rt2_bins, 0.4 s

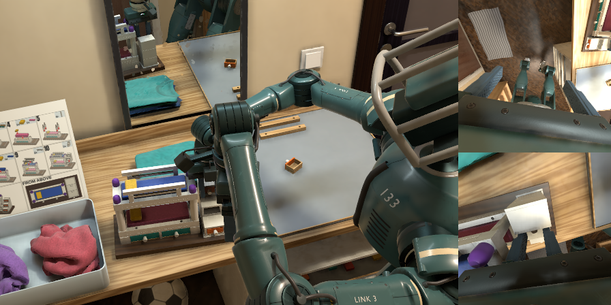R 502 -264 124, 0 0 -100, -97 -25 0, 28. L 406 95 435, 0 0 -100, 0 -100 0, 110. Base. Camera 337 821 1205, 8 -75 -65, -100 -9 -1

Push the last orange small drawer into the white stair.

0 119 128 156 134 129 137 189 128 128 128 128 128 128 0 128 128 128
